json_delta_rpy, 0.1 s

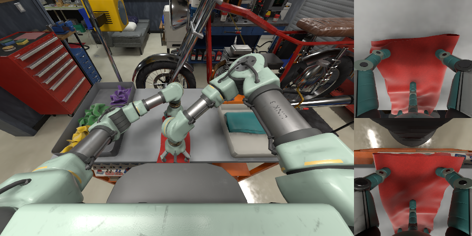R 328 8 895, 0 1 -100, 49 87 1, 105, tips 0 -60 147, 53 30 146, -53 30 146. L 532 11 896, 0 0 -100, 51 -86 0, 106, tips 0 60 147, 53 -30 147, -53 -31 147. Base. Head 0 52. Camera 101 0 1486, 61 0 -79, 0 -100 0

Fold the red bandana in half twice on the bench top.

{"right": {"position": {"x": 0.2, "y": 0.1, "z": 6.7}, "grip": 0.67, "thumb": {"thumb_x": 0.0, "thumb_y": 8.2, "thumb_z": -0.1}, "index": {"index_x": -7.5, "index_y": -3.5, "index_z": -0.4}, "middle": {"middle_x": 6.4, "middle_y": -4.1, "middle_z": -0.8}}, "left": {"position": {"x": -0.2, "y": 0.2, "z": 5.1}, "grip": 0.68, "thumb": {"thumb_x": 0.0, "thumb_y": -8.7, "thumb_z": 0.1}, "index": {"index_x": -5.2, "index_y": 3.1, "index_z": -0.2}, "middle": {"middle_x": 7.1, "middle_y": 4.5, "middle_z": 0.0}}}
